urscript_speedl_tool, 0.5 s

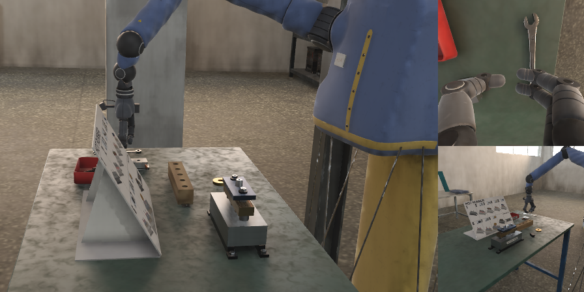R -302 555 1813, 0 100 7, -4 -7 100, 19, tips 0 -22 158, 15 19 160, -15 20 160. Base. Camera 604, 2 29 96, 100 -5 0

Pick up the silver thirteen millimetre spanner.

speedl(in_tool([0.054, 0.094, 0.049, 0.00, 0.02, -0.34]), a=5)
rq_move(221)
set_thumb([0.000, 0.000, 0.000])
set_index([0.000, 0.000, 0.000])
set_middle([0.000, 0.000, 0.000])
set_base([0.000, 0.000, 0.002])
